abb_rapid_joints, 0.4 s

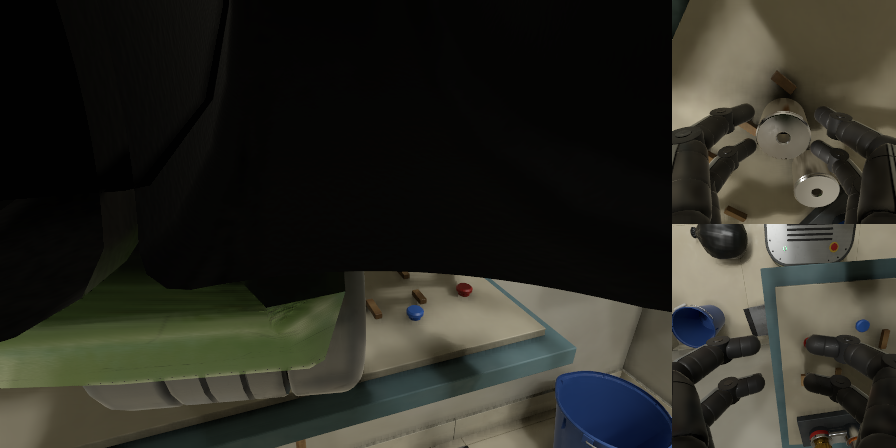R joints -13 -53 82 87 112 157 35, 344 -138 137, 0 0 -100, 0 100 0, 35, tips 19 -26 131, 18 25 131, -18 24 130, -18 -25 131. L joints -9 -33 67 72 50 -134 -81, 409 143 50, -1 0 -100, 77 64 -1, 53, tips 18 34 147, 18 -34 147, -18 -34 147, -18 34 147. Torso joints 790. Base. Camera -35 187 336, 89 -21 -41, -24 -97 -3
T_ROB_R: MoveAbsJ [-12.8,-53.0,82.5,86.6,112.2,157.0,34.9], vmax, fine, tool0;
T_ROB_R: g_MoveTo 35.0;
T_ROB_R: Set_thumb [18.9,-25.8,131.2];
T_ROB_R: Set_index [18.4,25.3,131.0];
T_ROB_R: Set_middle [-18.4,24.4,130.1];
T_ROB_R: Set_ring [-18.4,-25.1,130.8];
T_ROB_L: MoveAbsJ [-9.3,-33.3,66.6,72.2,49.8,-133.9,-81.0], vmax, fine, tool0;
T_ROB_L: g_MoveTo 52.7;
T_ROB_L: Set_thumb [18.0,34.4,147.0];
T_ROB_L: Set_index [18.4,-34.3,147.0];
T_ROB_L: Set_middle [-18.4,-34.4,147.1];
T_ROB_L: Set_ring [-18.4,34.4,146.9];
Set_torso [790.3];
Set_base [0.0,0.0,0.0];

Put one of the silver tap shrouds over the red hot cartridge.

T_ROB_R: g_MoveTo 35.3;
T_ROB_R: Set_thumb [18.9,-25.7,131.2];
T_ROB_R: Set_index [18.4,25.1,130.9];
T_ROB_R: Set_middle [-18.4,23.9,130.0];
T_ROB_R: Set_ring [-18.4,-25.4,130.9];
T_ROB_L: MoveAbsJ [-9.3,-33.3,66.3,72.3,49.5,-133.6,-81.2], vmax, fine, tool0;
T_ROB_L: g_MoveTo 38.5;
T_ROB_L: Set_thumb [18.0,25.5,147.0];
T_ROB_L: Set_index [18.4,-25.3,147.0];
T_ROB_L: Set_middle [-18.4,-25.4,147.1];
T_ROB_L: Set_ring [-18.4,25.4,146.9];
Set_base [0.1,-0.1,0.0];
